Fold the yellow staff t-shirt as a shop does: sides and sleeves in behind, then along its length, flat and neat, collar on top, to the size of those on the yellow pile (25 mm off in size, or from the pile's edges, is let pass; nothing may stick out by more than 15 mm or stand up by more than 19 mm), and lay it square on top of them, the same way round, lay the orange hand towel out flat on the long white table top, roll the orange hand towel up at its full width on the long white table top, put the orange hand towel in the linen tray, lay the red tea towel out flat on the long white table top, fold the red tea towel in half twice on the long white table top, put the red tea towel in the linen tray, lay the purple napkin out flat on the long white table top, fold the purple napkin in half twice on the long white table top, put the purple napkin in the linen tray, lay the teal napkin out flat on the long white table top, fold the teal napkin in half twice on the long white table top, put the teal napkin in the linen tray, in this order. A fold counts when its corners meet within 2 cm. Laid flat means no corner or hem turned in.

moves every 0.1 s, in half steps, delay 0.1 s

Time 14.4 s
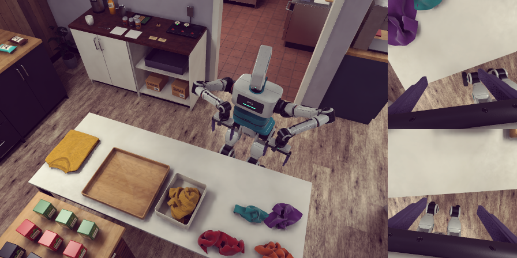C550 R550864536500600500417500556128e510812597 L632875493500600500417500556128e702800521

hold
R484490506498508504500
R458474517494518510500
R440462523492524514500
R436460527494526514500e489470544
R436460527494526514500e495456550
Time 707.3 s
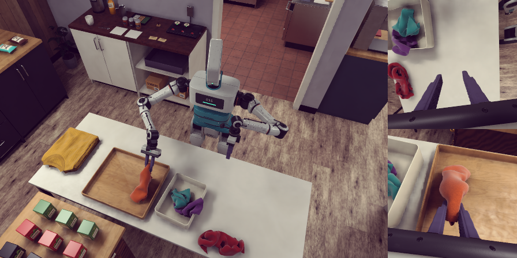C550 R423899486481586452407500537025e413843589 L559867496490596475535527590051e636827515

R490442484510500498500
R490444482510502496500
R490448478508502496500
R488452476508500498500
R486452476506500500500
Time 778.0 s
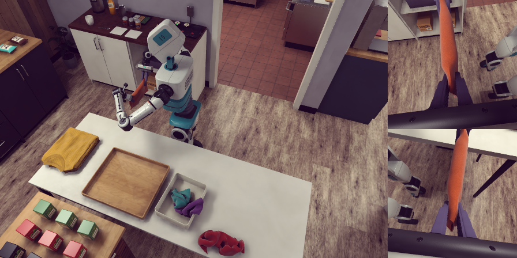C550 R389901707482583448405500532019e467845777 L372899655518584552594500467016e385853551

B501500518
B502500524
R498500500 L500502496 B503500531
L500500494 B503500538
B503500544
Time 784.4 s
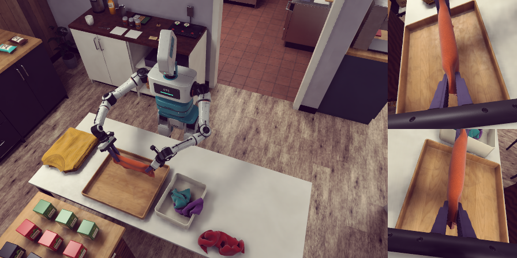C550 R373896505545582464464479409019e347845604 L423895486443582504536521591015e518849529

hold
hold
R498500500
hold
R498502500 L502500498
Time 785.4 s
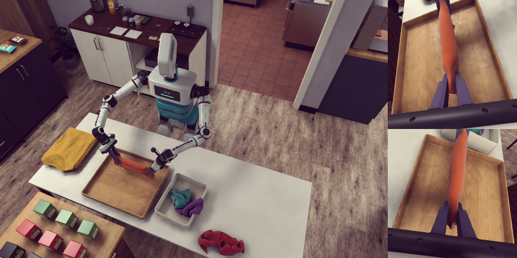C550 R373905505545582464464479409019e347852604 L423904486443582504536521591015e519856529

R498540500e498538502 L502540498e504538500
R498530500e498536500 L502530498e504536498
R498516500e498524500 L502516498e504526498
hold
hold
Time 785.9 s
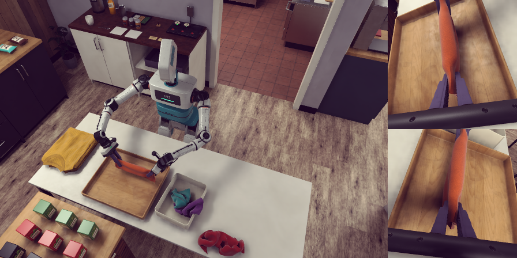C550 R373912505545582464464479409019e346860604 L423911485443582504536521591015e519864529

hold
hold
hold
R500510510502500500500 L504510512502500500500
R504520520506500500500 L506520522506500498500
R506526524508500498500 L508524526508500496500
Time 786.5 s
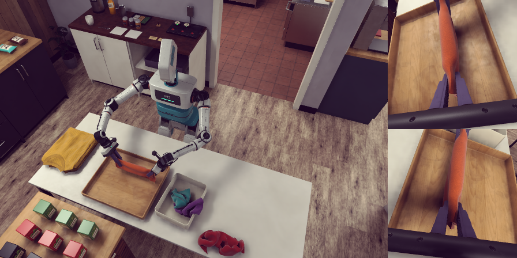C550 R373914507545582465464482409019e346860605 L424913488443582506536519591015e520865529

R506526526508500498500 L510524526508500496500
R509526532512500498500 L513528532512500494500
R513528540516500498500 L517528540516500492500
R515530544520500496500 L519528544516500492500
R517528544520500496500 L519528544516500490500
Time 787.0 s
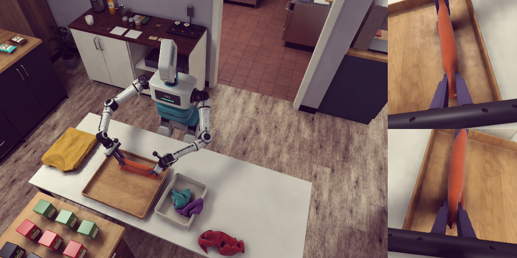C550 R376921516548584475463494407019e345863607 L427919497448584515537507593015e521868531

R515522540520500496500 L517524540518500490500
R511518536520500496500 L515516534518500490500
R511516534520498494500 L515516532518500490500
R511516532522500494500 L512516530520500490500
R506514520528500492500 L508512518526500488500
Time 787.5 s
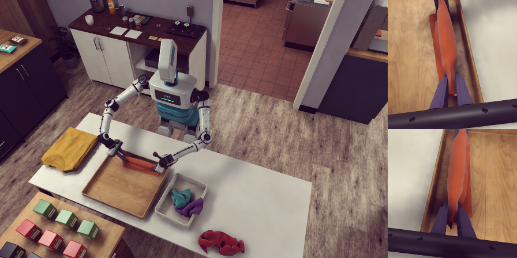C550 R380925525552585489463511408019e346865607 L431924506455585528537489592015e520870531

R500510506534498489500 L504506504530500486500
R498508502532498491500 L500504496526500488500
R498508502524500496500 L500504498520500490500
R496508498518500498500 L500504498516500492500
R496510498518500496500 L500504498514502492500
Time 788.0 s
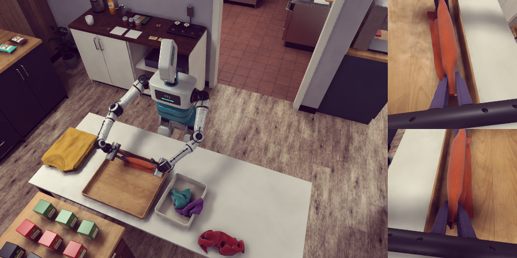C550 R380925525559580507465533412018e360861591 L431924506462580546535466587015e504866531

R500506504516500498500 L502504498512502494500
hold
hold
hold
R500506504502500500514 L502502500500500498514
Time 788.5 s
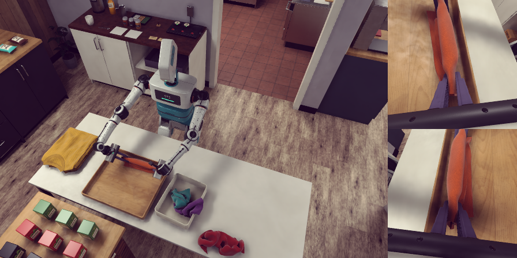C550 R380925525560579512466539414018e369858583 L431924506464578551534461585015e497863532

R500502504502500502528 L502498500500500498531
R500500504502500502500 L502498498
R496498504500500502530 L504496496500500498533
R482494506496500502500 L516490490496500500500
R468488507490500504517 L526484482492500502514
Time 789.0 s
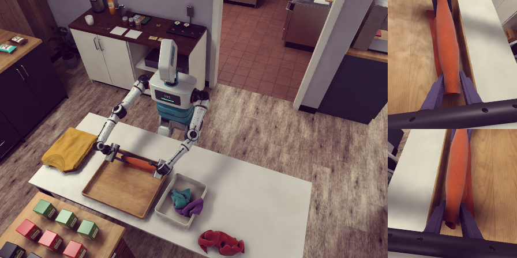C550 R378924525559580510466537413048e363859588 L432922505464579549534462586048e499863531

R460486507488500506500 L532484477490500504500
R460484505488500504503 L532484477488500506503e554496489
R460482505486500504500 L534484475488500504500e552492491
R464482505486500504504e459492537 L534482477488500504504
R474478508488500504500e461492543 L524476488488500506500
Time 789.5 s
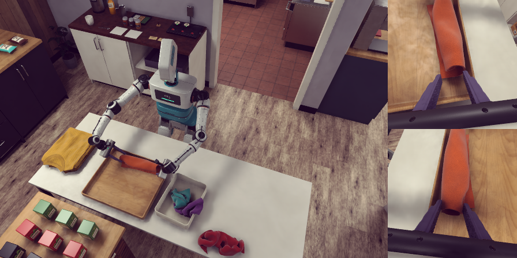C550 R367920527555583500464524410058e351859598 L441918498461583540535473590058e514863529

R488470508486500504504e459492549 L516472500486500506504
R494470512484500506500e461496551 L512470506484500506500
R494470514486500506504e465496549 L512470506482502508504
R492470512486500504500 L512470504482502508500
R494472510486500504505 L514474504484500506505
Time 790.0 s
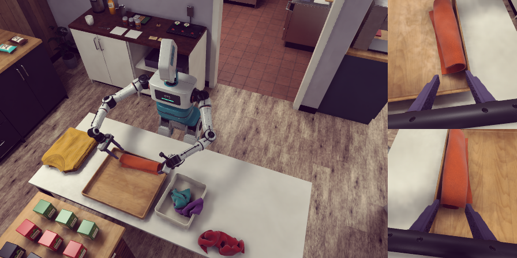C550 R365912530550586489463509408066e341857612 L445910499455585527537490592066e530863530

R494468510484500504500 L512468504486500506500
R494472512486500504500 L512472504486500506500
R496482506492500502500 L508484502
L502494500498500502500
hold
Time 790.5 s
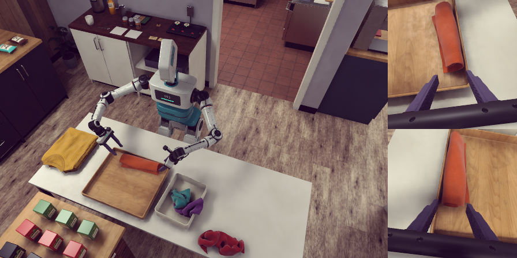C550 R364906532547586480463499407071e337856619 L448905500452586518537501593071e538862531

hold
R504514476502500508476 L508494508500500498500
R507526452506500516460 L514488514498500496500
R511530442508500520460 L516486516498500496500
R509530444506500520460 L516486516498500496500
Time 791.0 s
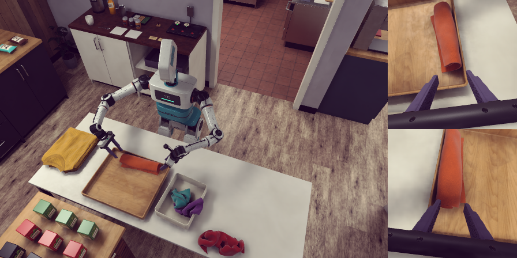C550 R365910523539590484463500407037e342855609 L450902502454587517537501593071e540861531

R507532444506500520463 L516484518500500496500
R507532448506500518500 L514484518500502496500
R509536464504500514500 L510492510
R512542482502500510500
R512548492502502508500
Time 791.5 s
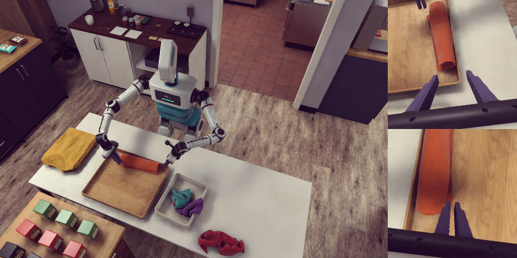C550 R368920513527596489464500407000e354855594 L453899505456588517537501593071e543859532

R510544494502502508500e514510492
R506532496500500504500e508504496
R504520498
R500516500
R500514500
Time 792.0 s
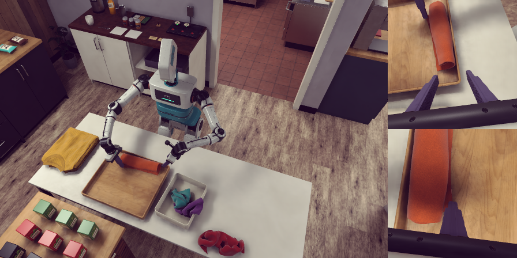C550 R369928512524597490463499407000e356857593 L453900505456588517537501593071e543859532

R502508508
R504504516
R506504518
R506504518
R506504520
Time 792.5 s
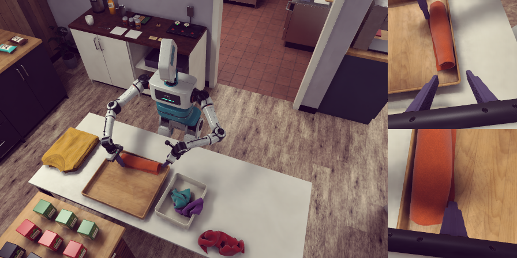C550 R370929515523597489463498407000e353859596 L453900505456588517537501593071e543859532

R506504520
R504500512
R500494500
R490486482 L500500500
R482476470500500498514
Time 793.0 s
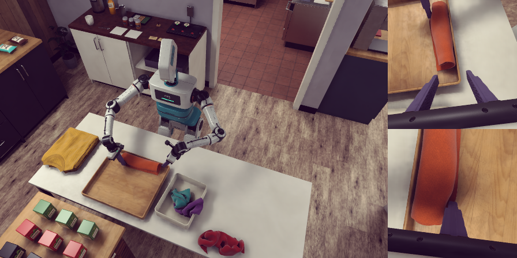C550 R370928515524597490463499407000e352858597 L453900505456588517537501593071e543859532

R480450484498500494513
R476428506496500490526
R472416514494500486500
R474422514494500486500
R486452510496500490500
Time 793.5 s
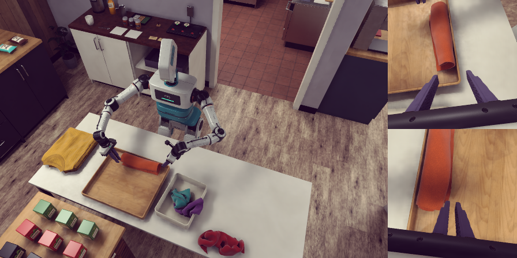C550 R364909515533593485463499407014e349852599 L453899505456588517537501593071e543859532

R498486504500500496500
hold
R500500498
hold
hold
hold
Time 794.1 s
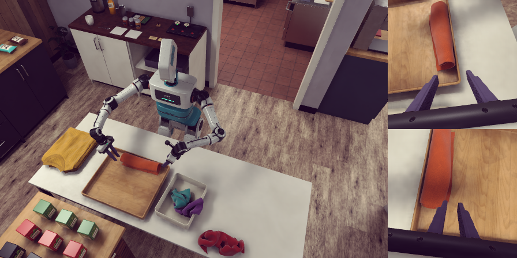C550 R363907516534593485463499407026e348851600 L453900505456588517537501593071e543859532

R504486502498512498503e484494518 L502488498500488502503
R506470502496526494507e473494536 L504476494500476504497
R506464504494532492500e469498543 L508472494500472506500
R506466502494532492511e473500540 L506474494500472508495
R506468502494532492500e475498538 L506474492502474508500
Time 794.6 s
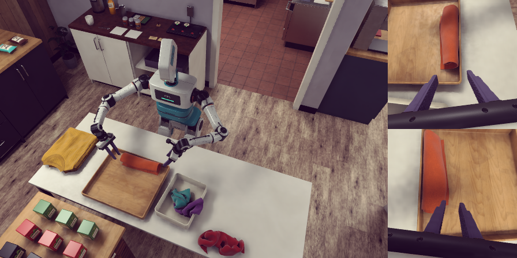C550 R365900516534590474443498418037e342851608 L454894504450586507518502598066e549858534

R506466502494532492504 L508472492502474506500
R506466504494532492500 L508474494500474506500
R506466504494530492504 L508474494500474506497
R506468504494530492500 L508472492502472508500
R504468502494532492500 L506474492500472508500
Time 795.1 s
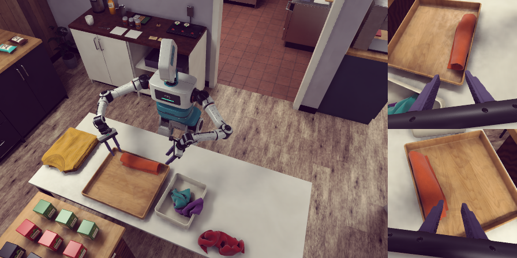C550 R366891517530586459421498439045e337850617 L456887502444583495492501600063e556856537

R504476502494532494500 L502482492498474506500
R504486504492532496504 L498488490498476506500
R504490504492532498500 L496492490498476506500
R504490504492530498500 L494494490498474506503
R504488504490530498500 L494494490496474506500
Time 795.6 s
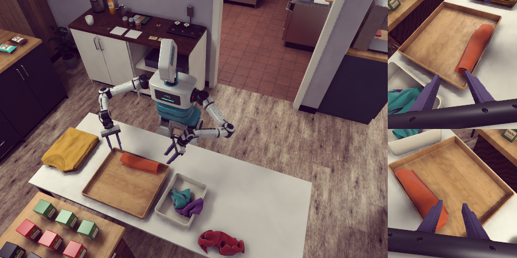C550 R368886518517581445406497465049e334849624 L455883500442579479468502595063e559855539

R502490506490532498503 L496492492496474506497
R504488506492532498500e494492514 L496490492496474506500
R502490506492532498500 L496492490498474506493
R502490506492532498500 L496492490498476506500
R500490506492532498504 L498492492496476504497e496494496
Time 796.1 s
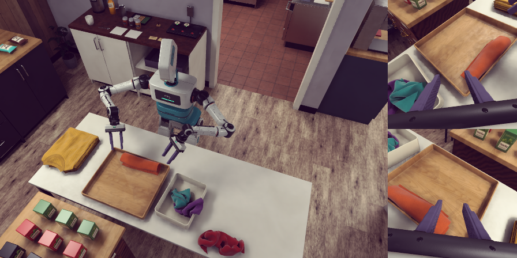C550 R368883519500576435400496496052e333848627 L454881497445575463445502584059e559856539

R502488506492532498500 L498492492496474504500
R502488508492532498500 L498492492496474506500
R502490508492532498500 L498492492496474506500
R502490508492530498500 L498492492498476506500
R502494506494518500500 L498494494498486504500
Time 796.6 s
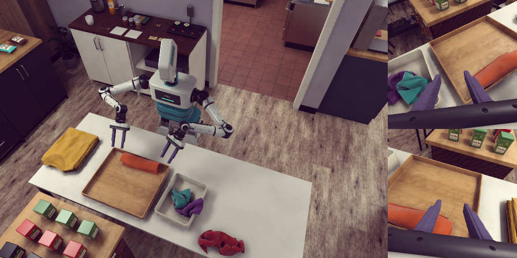C550 R369880521481571432403499526056e334849623 L453879495453571448427501568058e556856537

R500498502498506500505 L500498498500496502503
L500500500500500500500
hold
hold
R500500500500500500497 L500500500500500500496
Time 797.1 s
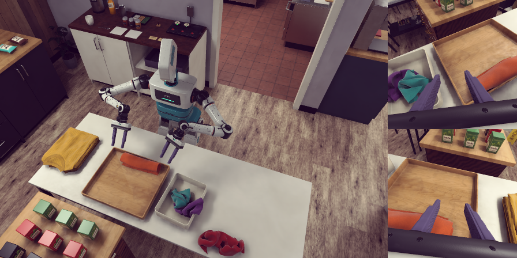C550 R369880522479570432404499529061e334849623 L453878495453570446425501567061e555856537

hold
hold
L500500500500500500507 B500500501
B500500506
B499500513
B499500520
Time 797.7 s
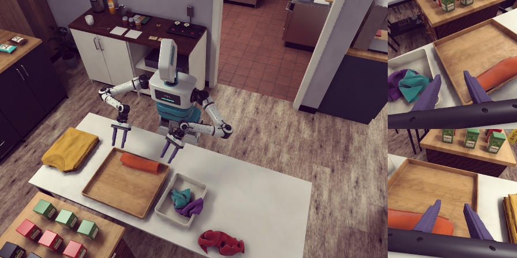C550 R370880520480570432404499528058e335849620 L454878495454570446424501566057e557856539

B499500526
L502500500 B499500532
R502500498 B498500539
L502500502 B498500545
B498500550
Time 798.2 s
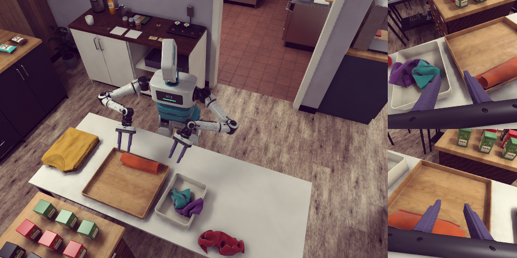C550 R386880510488570430401499516058e339849603 L472878495461570441417501556058e570856553

L502500500 B498500555
B497500561
R502500500 B497500565
B497500569
B497499572
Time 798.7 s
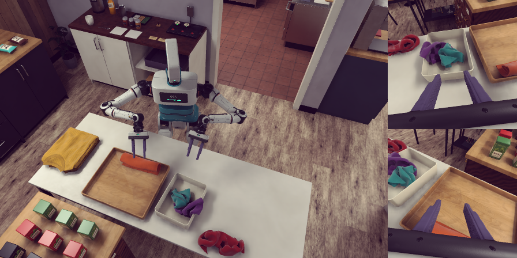C550 R418880496504570429400499493058e351849575 L506878501475570433407501536058e588856581

B496499575
B496500578
L502500500500498500500 B497500581
B497500582
B496500583
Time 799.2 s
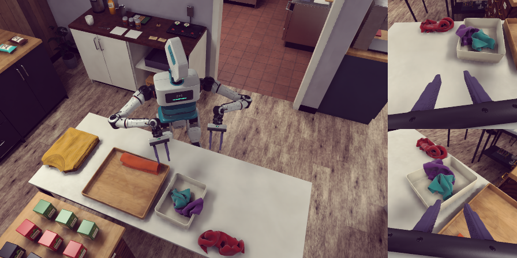C550 R462880490525570433407499464058e376849545 L545878521496570429400501506058e600856621

L498500502 B496500583
B496499583
B496499583
R500500500 B497500582
B497500579
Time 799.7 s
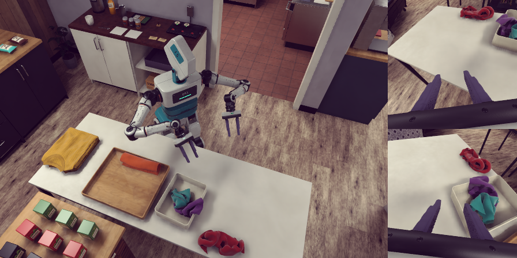C550 R509880498545570445423499436058e410849523 L578878553519570431403501474058e599856666

B497500577
B496500575
B497500572
B497500567
B497500563
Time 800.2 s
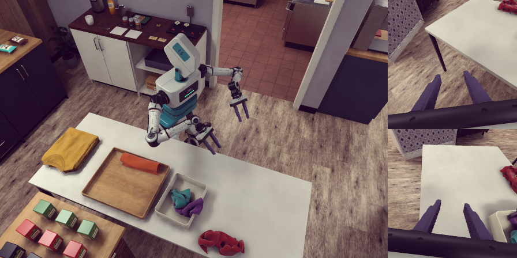C550 R549880517559570460444499417058e445849513 L598878590538570440415501447058e587856704

L500500498 B497500559
R498498500 B498499554
B498499548
B498500542
B498500537
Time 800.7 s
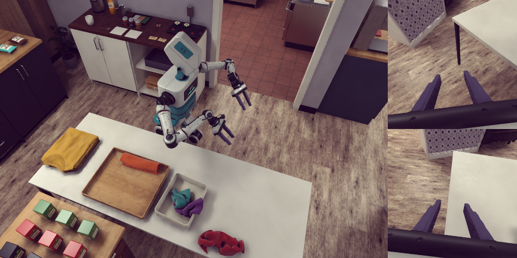C550 R572880538566570473463499407058e470849512 L606879619550570449428501431058e571856727

R500500500 L500500500 B499500531
B499500524
L500500498 B499500517
R498500498 L500500498500502500500 B500500511
hold
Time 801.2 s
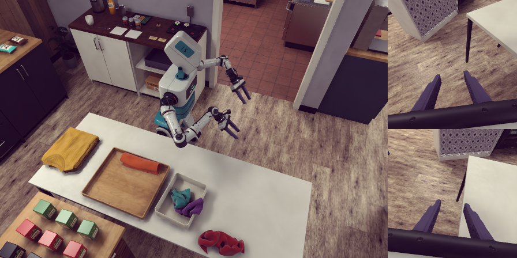C550 R581880549568570479472499404058e481849514 L607878633554570454435501424058e564856736

B503500500
B508500500
B514500500
B520500500
B526500500
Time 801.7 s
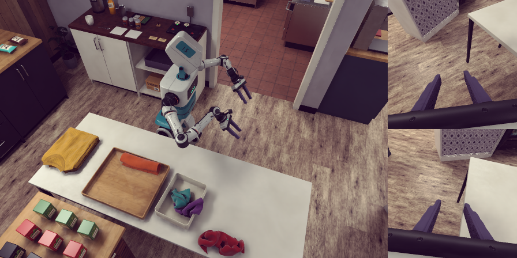C550 R586880548569570480472499404058e486849511 L611878632554570453434501425058e569856734

L500500498 B531500501
B536500501
B541500500
B546500500
B550500500
